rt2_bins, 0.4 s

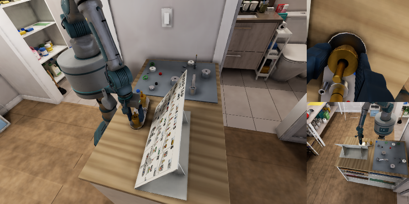R 427 -340 48, -1 0 -100, -100 -2 1, 43. Base. Camera 693 -761 615, -23 68 -70, 97 24 -8

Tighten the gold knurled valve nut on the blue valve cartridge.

0 128 133 128 128 128 71 160 128 128 128
